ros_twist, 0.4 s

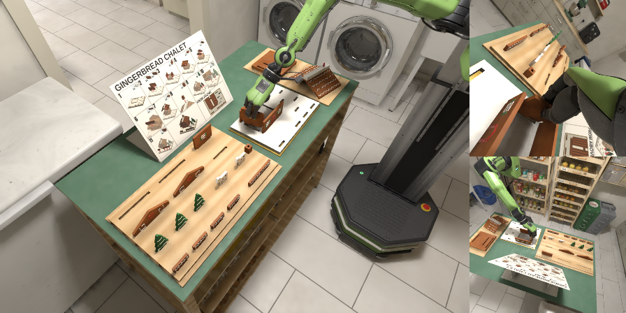R 522 -571 93, 7 -27 -96, 100 5 6, 2, tips 14 36 125, 25 51 126, 7 55 126, -10 43 55. Base. Camera 1173 -122 836, -48 -40 -78, -63 78 -1

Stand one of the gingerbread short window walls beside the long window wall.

twist: {linear: {x: 0.000, y: -0.001, z: -0.008}, angular: {x: 0.00, y: 0.00, z: 0.00}}
gripper: {position: 0.000}
thumb: {thumb_x: 0.003, thumb_y: 0.001, thumb_z: -0.002}
index: {index_x: 0.000, index_y: 0.000, index_z: 0.000}
middle: {middle_x: 0.000, middle_y: 0.000, middle_z: 0.000}
ring: {ring_x: 0.000, ring_y: 0.000, ring_z: 0.000}
cmd_vel: {linear: {x: 0.000, y: 0.000}, angular: {z: 0.000}}
